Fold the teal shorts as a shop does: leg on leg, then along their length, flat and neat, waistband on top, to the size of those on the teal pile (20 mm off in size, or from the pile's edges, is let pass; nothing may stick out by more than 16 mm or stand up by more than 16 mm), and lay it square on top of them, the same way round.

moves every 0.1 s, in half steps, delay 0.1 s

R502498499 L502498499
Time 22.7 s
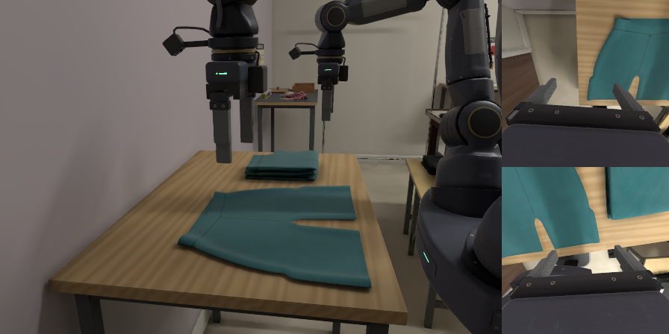C517 R549542492500600500525500597110e625466497 L494537391500600500525500597110e565470358

R501500496 L501500502
R502502491 L499502504
R503504481 L496504507
R503506470500500500495 L493506512500500500495
R501512458 L488508518
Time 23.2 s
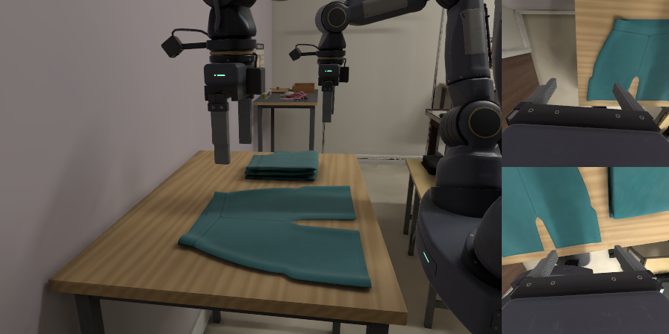C517 R549543489500600500525500597105e625466497 L493538392500600500525500597110e564471359

R499516449500498500497 L485512522500498500492
R499518440 L482514525
R499518434500500500496 L480516528501500502496
R499520426 L478518533501500502500
R499522419500498500495 L476520535500498500495
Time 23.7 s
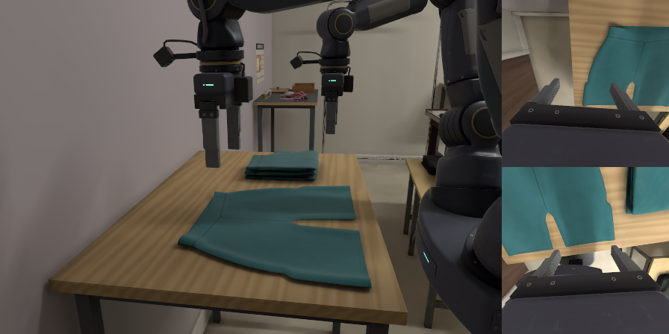C517 R548548475500600500525500597098e621466496 L488542399500600500525500597098e559473363

R498526416 L476524535500498500500
R497528412498498501495 L476528535500498500495
R497530412 L476528535
R499530411498498501494 L475528538501498502494
R499530409 L475530538
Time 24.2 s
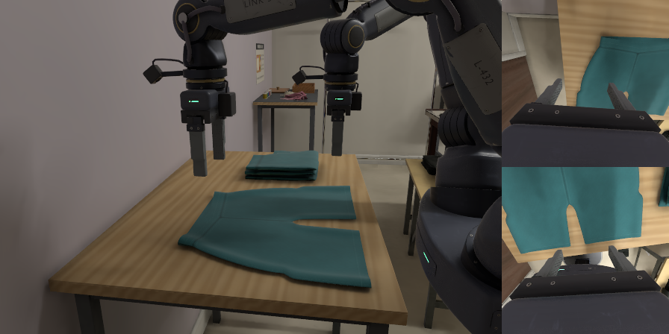C517 R547555452500600500524500597083e610466491 L482549408501600499523500597082e550478371

R497532410501498502495 L475532538501498502495
R498532414501498502500 L478532535
R498532416498498501494 L480534532500498500494
R498532420498498501500 L481534530
R498532422500498500495 L483536529500498500495
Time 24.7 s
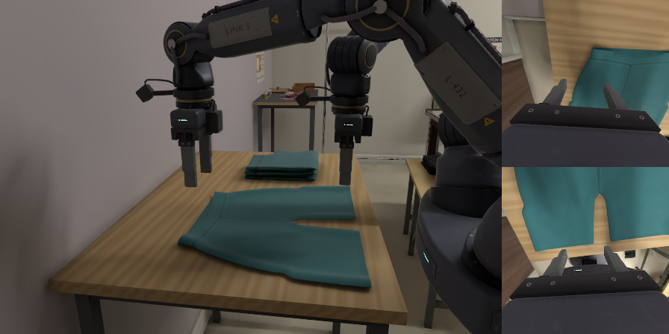C517 R546564430500600500522500598071e596468481 L475558417500600499521500598071e543485378

R497530426 L484536527
R498530430498498501495 L486536524501498502495
R497528435 L487536522
R497526441499498502495 L489534520500498500495
R496526445501498502500 L492534517
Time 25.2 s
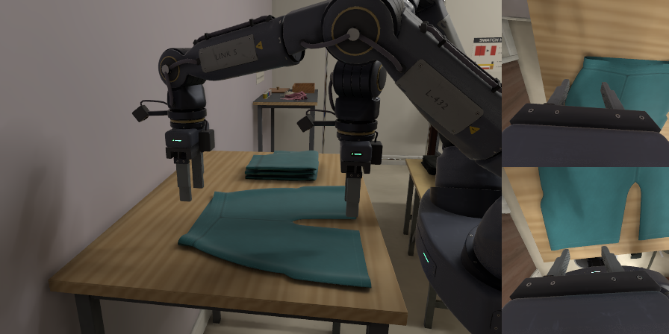C517 R545572411500600500521500598056e585472467 L471568424500600499520501598056e538492384

R496526452500498500500 L493534514
R499518465 L497524511e486520502
R502508483 L500512506e486516485
Le485514473
Le484516471
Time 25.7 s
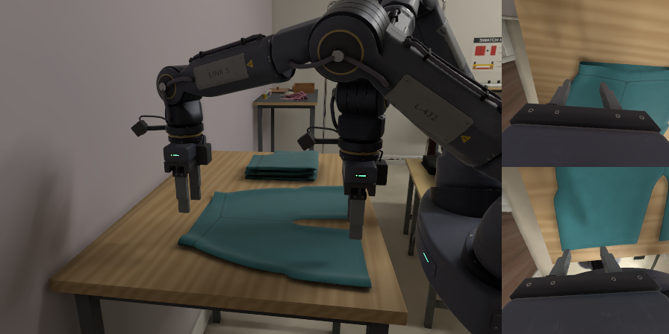C517 R544577402500600500520500598056e580476458 L469574427500600499520500598056e534498386

Le485518473
Le485520475
R501502496500500500496 L501502502500498500496e487520481
R499510482500498500500 L499514504e489520497
R499514473 L498520507
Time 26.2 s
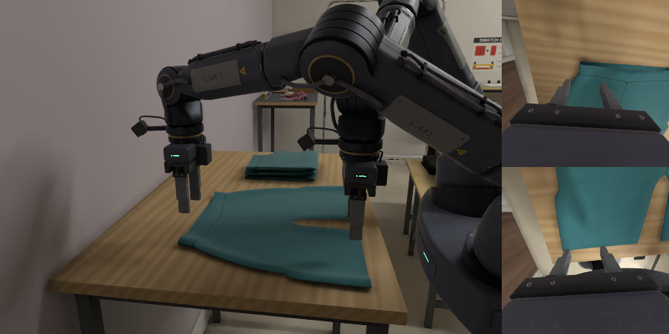C517 R544577401500600500519500598056e579476458 L469575427500600500519500598056e530502379

R501510481 L500514506e491518498
Le490516486
Le489518480
Le489522482
R501502498500500500497 L502504501500500500497e487526481
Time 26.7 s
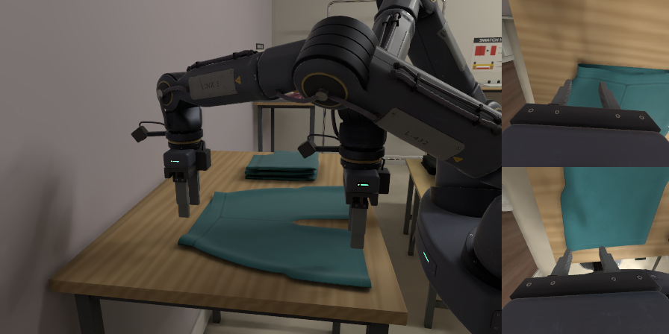C517 R543579398500600500519500598052e578478455 L469577427500600500519500598052e528505378

R500510485 L501514502500498500507e486528487
R499512480500500500507 L501516504e490522494
L503512503e491524490
R501500498 Le488526487
Le488528487
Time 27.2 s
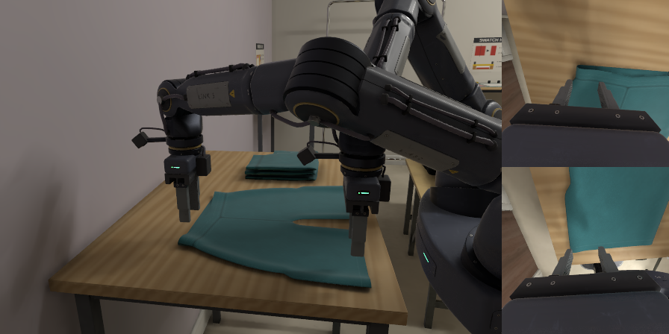C517 R543581395500600500519500598049e576480452 L469580428500600500518500598049e525511374

R502498501499500502497 L502498501501500502497e488528487
R501502496 L502504501e489526490
R501508489500498500507 L502512501500500500507
R501510487 L501512504
L501504502e494518500
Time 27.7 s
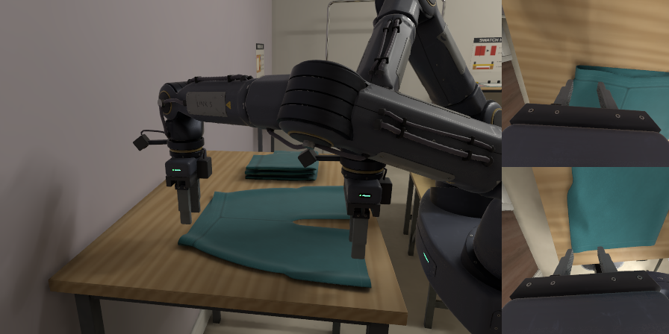C517 R543582394500600500518500598046e576480451 L469582428500600500518500598046e522517371

Le492524494
R502498499 L504502499
R501502496 L502506501
R502504493500500500503 L503508503500500500503
R501504496 Le496516501
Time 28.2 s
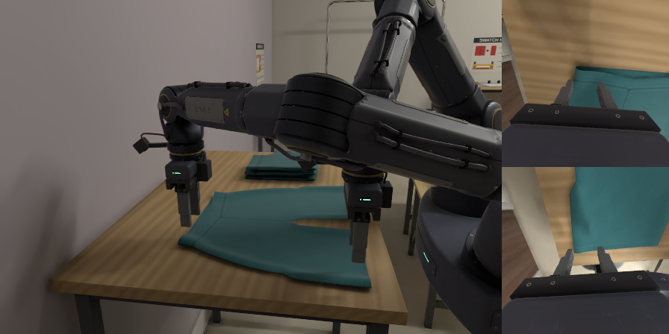C517 R543583393500600500518500598049e576481450 L469583428500600500518500598049e521521370

R502500499500500500496 L502500501500500500496e493524498
R502498501500500500495 L502498499500500500495e493524498
R502498499 L500500500
R501502498500500500505 L502502501498500501505
hold
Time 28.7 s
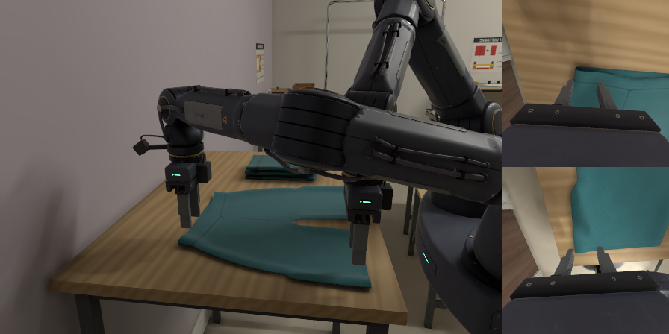C517 R543583392500600500518500598044e575482449 L468584428500600500518500598044e520525369

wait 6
R502498501
L504498501
R504498501
hold
R502498501
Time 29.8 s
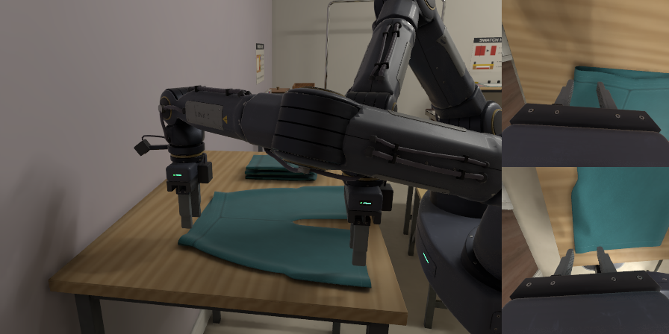C517 R543583392500600500518500598044e575482449 L469584429500600499518501598044e520525370

hold
R502502501 L502500501
R502506499 L502504499
R502514499 L501512498
R501518498 L499518496
R501524498 L498520494502498501500
R501526498499500502500 L498522494
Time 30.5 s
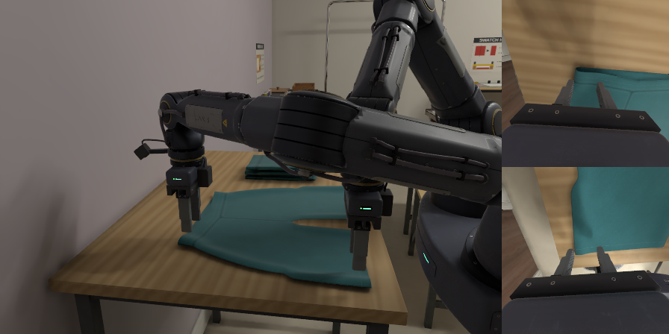C517 R543586391500600500518500598044e574483448 L469586428500600499518501598044e520526369

R501526498 L500522492
R501522498 L501520496
R501518498 L501514496
R501512498 L501510498
hold
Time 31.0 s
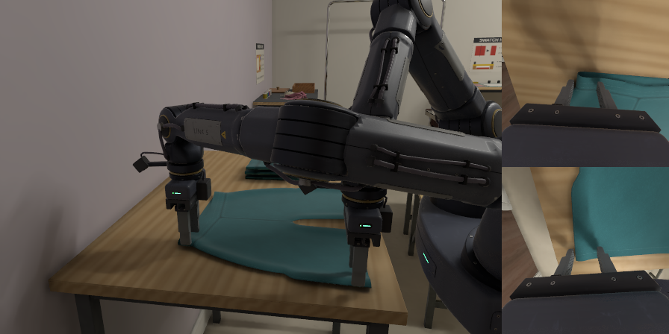C517 R543593390499600500518500598044e573485445 L468592426500600500517500599044e519528367

R502500501
hold
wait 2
R502502499 L501502502
R502504499 L501504502
R502504501 L502506499
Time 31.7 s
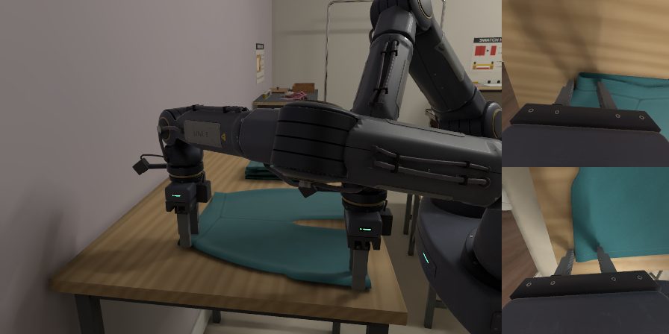C517 R543594390499600500518501598044e572486445 L468593426500600500517500599044e519528367

R501504502 L502504499
R502506501 L502506499
R502506501 L502506501
R502504501 L502506501
R502506501 L502504501
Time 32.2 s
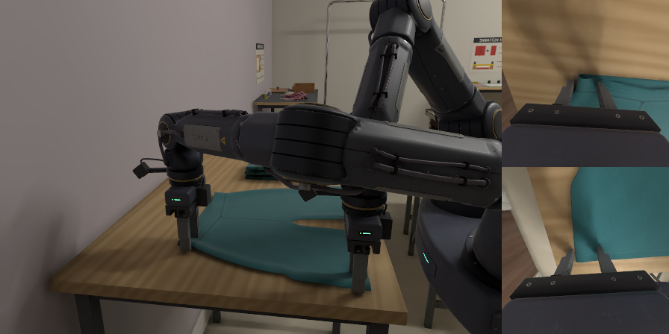C517 R543595390499600500518501598044e572487444 L468595426500600500517500599044e519529367

L502506501
R502504501
hold
R502504501500500500495 L502504501498500501496
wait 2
L502504499499500498506
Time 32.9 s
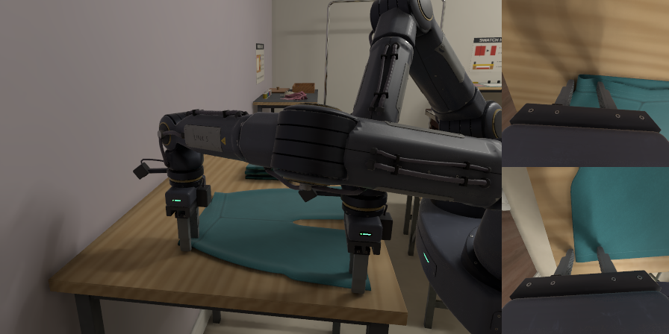C517 R543595390499600500518500598044e572487444 L468595426499600501517500599043e519529367

hold
L502504499498500501500
R502506499498500501496 L502504499498500501495
R502504501
R503504503498500499495 L502504499498500501496
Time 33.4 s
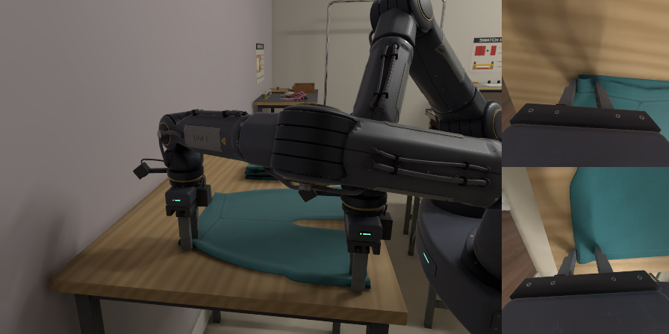C517 R543595390499600500518500598036e572487444 L468595427500600501517499598035e519529367

R502504506 L502504501
R502504506500500500496 L503504503498500501495
R503504505 L503504505
R503504505498500501496 L503504503498500501496
R504504507 L503504505
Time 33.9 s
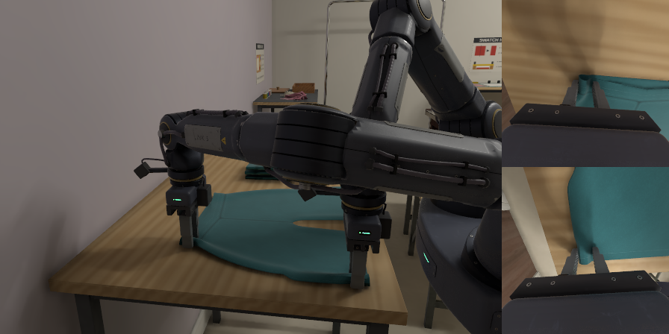C517 R543595391499600500518500598027e572486444 L468595427500600501517499598026e519529368

R504504507500500500496 L503504505498500501496
R504504507 L503504505
R504506507500500500496 L503504505500500500496
R504504507 L504504507
R504504507500500500495 L503504505500500500496
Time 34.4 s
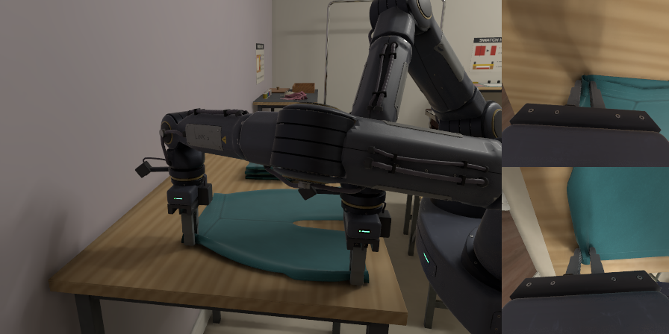C517 R543595392499600500518500598016e572486445 L468595428499600501517500598015e519529369

R504504507 L504504507
R504506507500500500496 L504504507498500501496
R504506509 L502504508
R504504509500500500494 L502504508499500498497
R504504509 L504504507
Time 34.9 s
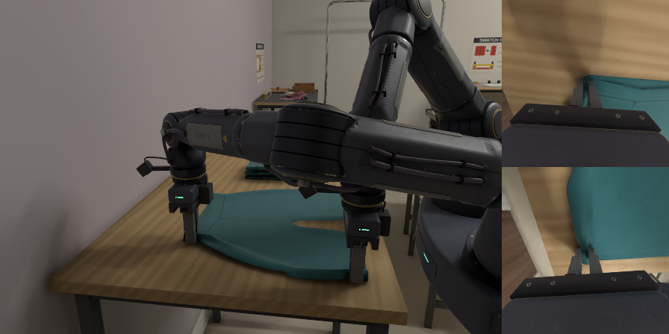C517 R543595393499600499518501598012e572485446 L468595429499600500517500599009e519529370

R503506510502500499495 L504504507500500500500
R503506510502500499495 L504504507
R504506509500500500495 L504504507
L504504507
R504504507
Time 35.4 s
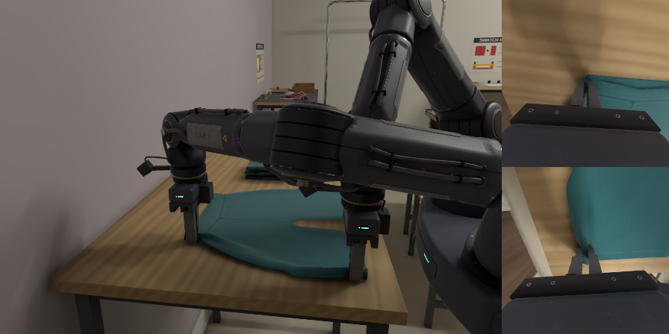C517 R543595394499600499518501598011e573485447 L469595430500600500517500599006e519529371

R503504505501500498500
hold
R503506503
hold
hold
R503496505 L503498503
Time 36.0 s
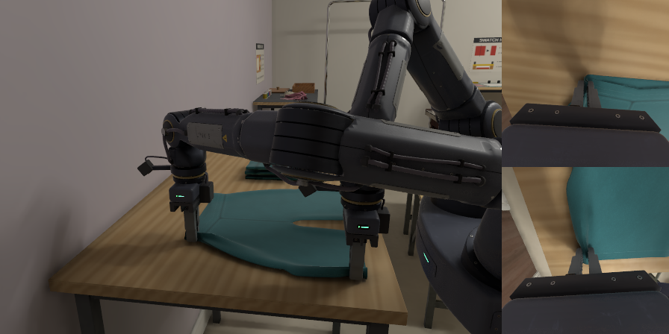C517 R544595395499600499518501598011e572485447 L469595431500600500517500599006e519529371

R503484505502498499500 L503494505500502500500
R502474508 L504488507
R504466507 L504482507
R505464511 L504478507
R506462515498500501500 L502478508502500499490
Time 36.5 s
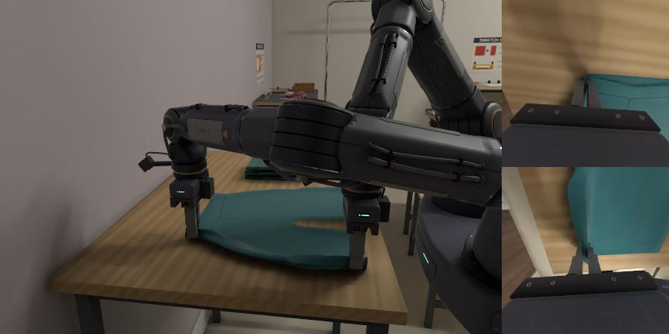C517 R544589396500600500517500599010e574483449 L469593432500600500518500598006e519528372

R505462519 L503478510
R506462523496500499500 L503480512500500500500
R507464527494500500500 L504480515
R509462533492500502500 L505480517
R509464535490500503500 L505480517
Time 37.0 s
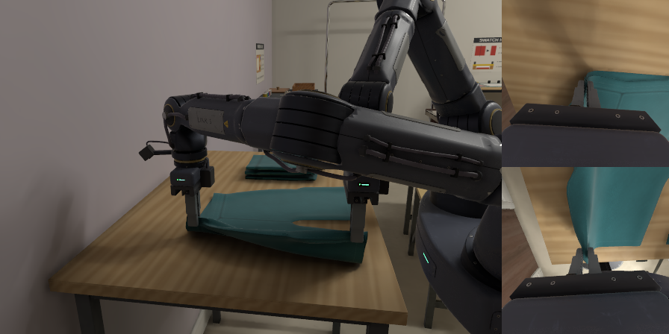C517 R545580402499600496517504598010e579477458 L469587435500600500518500598005e520526374

R509464535490500501500 L507480519
R507466535488500501500 L506480521
R507468535486500502500 L506482521
R508468537484500502500 L506482521
R509466535484502502500 L505482517
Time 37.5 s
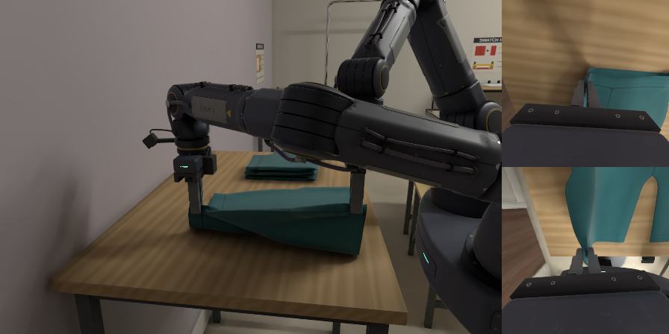C517 R547571411498599485517515597010e587472472 L470583440500600500518500598005e521524379

R509466535485502504500 L505480517
R508466531483500505500 L505480517
R507466533482500503500 L505480519
R507464533482500503500 L505482519
R509464535482500503500 L507482517
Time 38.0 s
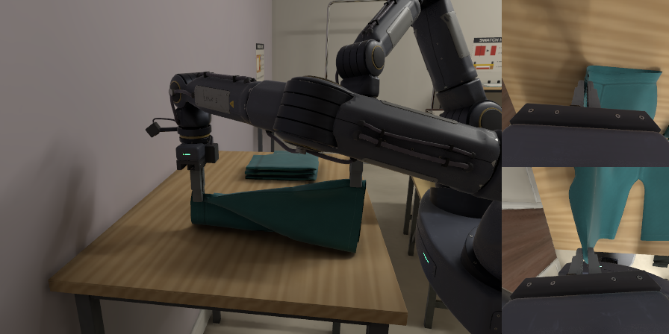C517 R548562420494595470517531594009e598469486 L471578445500600500518500598005e522522384

R509466533482500503500 L507480517
R509468535482500503500 L505480519
R508468537482500503500 L506482521
R508472539484498502500 L505486519
R508476539484500502500 L505486519
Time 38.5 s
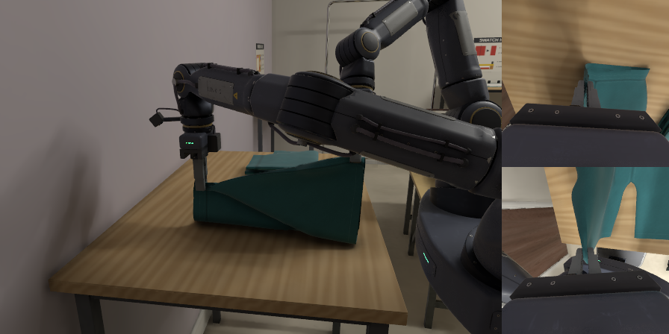C517 R550554429492589455516546587009e611468496 L472574450500600500518500598005e523521390

R508480537486500502500 L505488519
R509484535488500503500 L505490519
R507486533488500503500 L505494517
R507490533488500503500 L505494517
R508494529490500501500 L504494515
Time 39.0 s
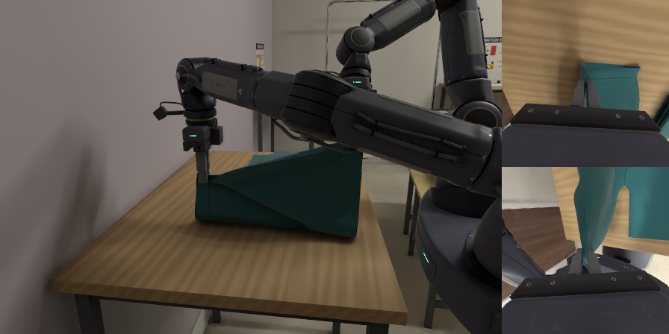C517 R551549439489582444514557581009e623467499 L473571455500600500518500598005e525521397

R507498525492500500500 L505496513
R504498515 L504498507
hold
hold
hold
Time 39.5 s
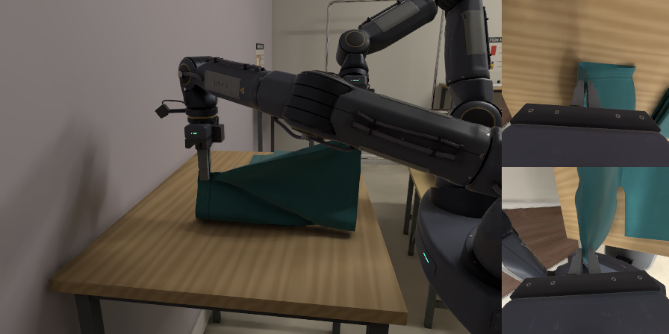C517 R552549444489580441514560578009e626467499 L474571458500600500518500598005e527522400

hold
hold
R501500498 L501498496
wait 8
R503498497
R503498495 L501498496
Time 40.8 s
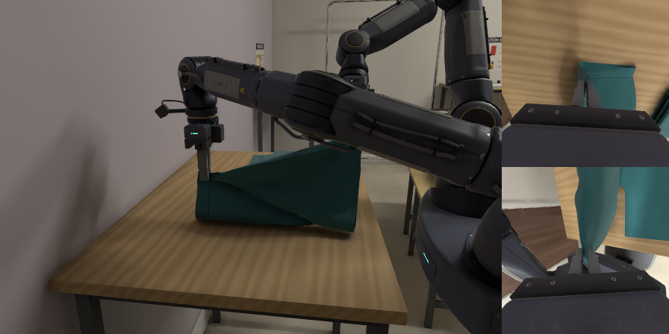C517 R552549444489580441514560578009e626467499 L473571457500600500518500598005e526522400

R502500491 L500498494 B500498499
R499500490 L501498489 B501497499
R501498489500498500500 L501500487 B501496498
R500498485 L499500482e491504480 B501495498
R501498481 L500498477500498500500 B502493497
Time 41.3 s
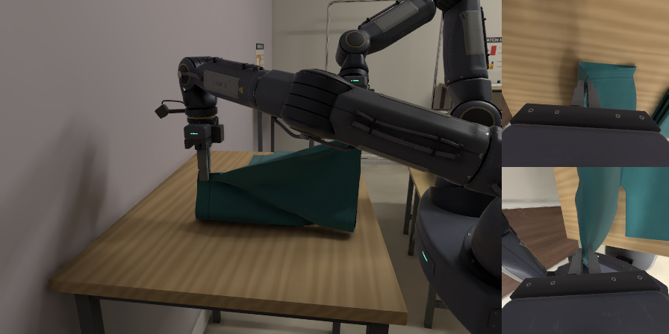C517 R552549443490580441514560579009e625467500 L473571457500600500518500598005e526521399

R501498481 L500496477 B502492497
R501500479500498500500 L499498473500498500500 B502491496
R500500475 L500500469 B502491496
R501498471 L499498465500498500500 B503490496
R499498471500498500500 L497498466500498500500 B503489496
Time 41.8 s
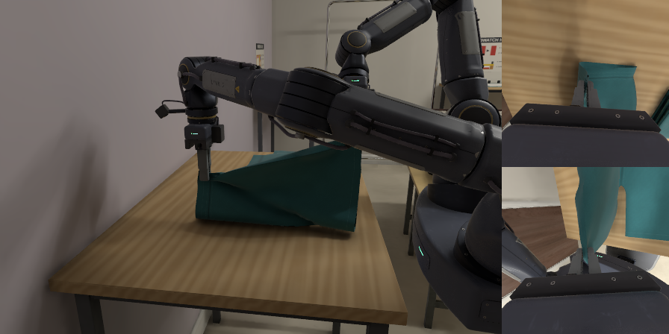C517 R552549443490580441514560579009e624467504 L473571457500600500518500598005e523520397

R500498469 L499498463500498500500 B503487495
R500500467 L498498461500498500500 B503487494
R501498465501498502500 L499498457500498500500 B503486494
R499498463 L499498457500498500500 B503486494
R500498461500496500500 L498498455500498500500e495500458 B504485494
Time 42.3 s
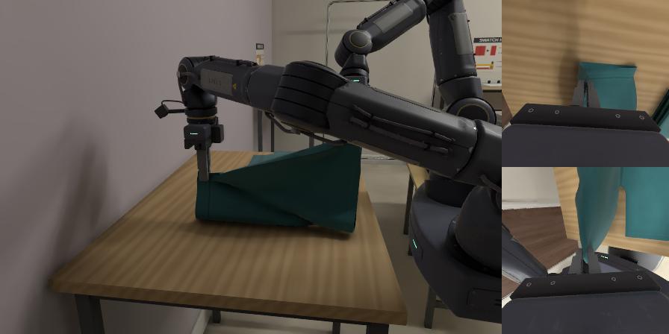C517 R552549443489580441514560579009e621467511 L473571457500600500518500598005e522518395

R498498459 L496498453500496500500 B504484494
R498500461500498500500 L496500452 B504484494
R499498459500498500500 L499498451500498500500 B504483493
R501498456498496501500 L499496449500498500500 B504483493
R499498459 L497498451500496500500 B504483493
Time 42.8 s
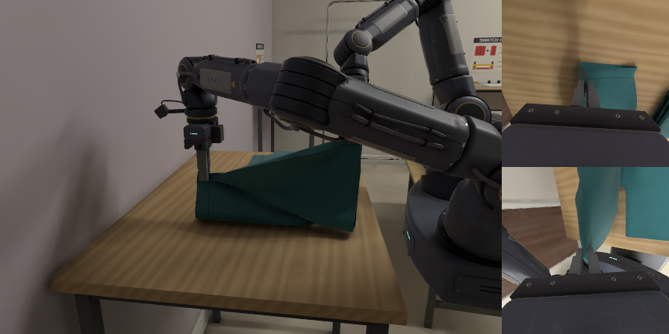C517 R552549443489580441514560579009e616468518 L473571457500600500518500598005e521516394

R499498457500498500500 L497498449 B504483493
R498498455501498502500e464504491 L496500447500498500500e501500456 B504482493
R499500457500496500500e464506491 L496498447500498500500e503502458 B504482493
R498498459 L497498449500496500500 B504483493
R499498459500498500500 L497498451 B504483493
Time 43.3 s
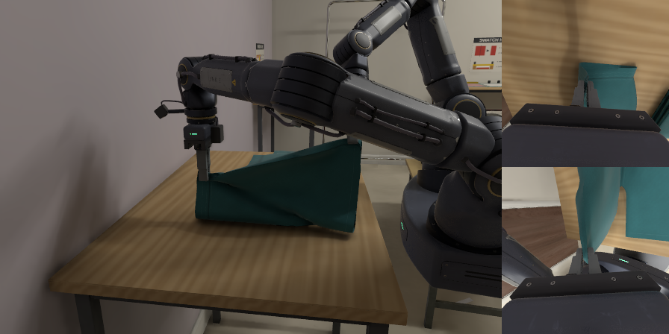C517 R552549443490580441514560579009e611469525 L473571457500600501518500598005e522515395

R501498456501498502500 L499498449500498500500 B504483493
R499498459501496502500 L499498451500498500500 B504483493
R499500459 L497498451500496500500 B504484493
R498498461498498501500 L496498453 B503484493
R499498463498498501500 L497498455e506502469 B503485493
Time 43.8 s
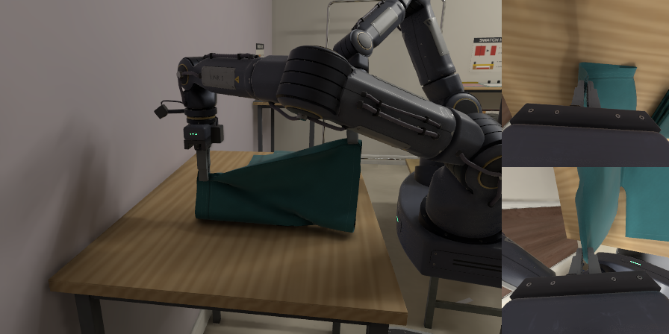C517 R552549443489580441514560579009e607469529 L473571457500600501518499598005e524513396

R501498465500498500500 L499498457500498500500e506502469 B503485494
R499500465500498500500 L499498459e505500474 B504486494
R500500467500498500500 L498498461500498500500e508498475 B504486495
R500498469500498500500 L499498463498496501500e508498477 B503487495
R501498471500498500500 L500498467 B502488495
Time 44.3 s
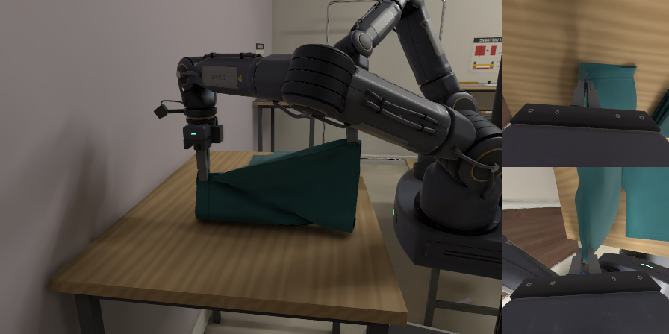C517 R552549443489580441514560579009e605470532 L473571457500600501518499598005e526512398

R501498473 L500496469 B502490495
R500498477498498501500 L499498471 B503491496
R500498477 L499500471500498500500 B503491496
R501498481500498500500 L501498479 B502491497
R502498485 L501496481 B501493497
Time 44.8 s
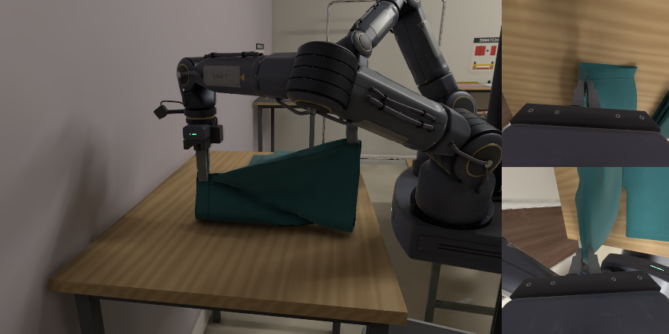C517 R552549443489580440514561578009e603471534 L473571457500600500518500598005e528511400

R503498487 L502496483 B501494498
R501498489 L501498487 B501496498
R502498491 L500500492500498500500 B501496499
L501498496
R502498499 L501498498
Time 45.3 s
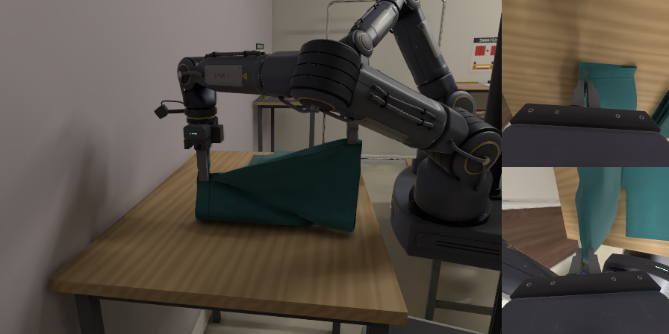C517 R552549443489580441514560579009e603471534 L473571457500600500518500598005e529511402

hold
L502498499
hold
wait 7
R505496513496500501500 L504494509
R507494525494500502500 L507492517499500502500
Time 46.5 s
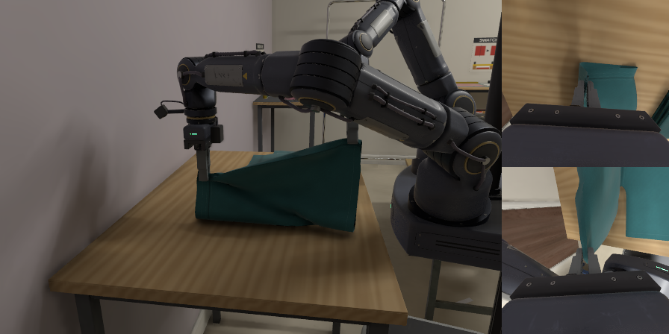C517 R552549443489580441514560579009e603471534 L473571456500600500518500598005e529511402

R509496533492500502500 L508492521
R509500533492500502500 L507496519496500501500
R509506533492500502500 L505500519494500502500
R510510537492498500500 L506502521492500502500
R508512537492500500500 L506504521492500502500
